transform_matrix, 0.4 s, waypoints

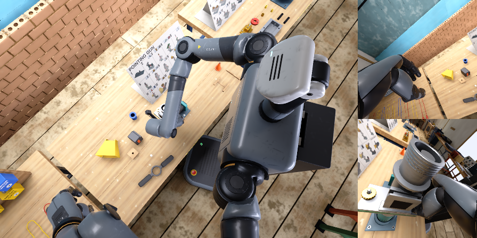R 347 -53 182, 7 -7 -100, -71 -71 0, 15, tips 15 30 123, 25 62 124, 6 63 124, -14 43 56. L 471 369 659, 0 0 -100, -94 34 0, 32, tips 17 -23 124, 26 -71 125, 6 -71 124, -13 -40 66. Base. Camera 229 252 1302, 8 -28 -96, -96 -28 0
right matrix: 0.704 -0.707 0.065 0.347 -0.704 -0.707 -0.065 -0.053 0.092 0.000 -0.996 0.182; gripper: 0.015; thumb: 0.015 0.030 0.123; index: 0.025 0.062 0.124; middle: 0.006 0.063 0.124; ring: -0.014 0.043 0.056
left matrix: -0.341 -0.940 0.001 0.471 -0.940 0.341 -0.002 0.369 0.002 -0.002 -1.000 0.659; gripper: 0.032; thumb: 0.017 -0.023 0.124; index: 0.026 -0.071 0.125; middle: 0.006 -0.071 0.124; ring: -0.013 -0.040 0.066
base: 0.000 0.000 0.000

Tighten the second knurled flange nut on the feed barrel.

right matrix: 0.707 -0.704 0.066 0.347 -0.702 -0.710 -0.062 -0.052 0.091 -0.002 -0.996 0.183; gripper: 0.026; thumb: 0.015 0.024 0.123; index: 0.026 0.068 0.124; middle: 0.006 0.070 0.124; ring: -0.014 0.042 0.058
left matrix: -0.341 -0.940 0.001 0.471 -0.940 0.341 -0.002 0.368 0.001 -0.002 -1.000 0.659; gripper: 0.031; index: 0.026 -0.072 0.125
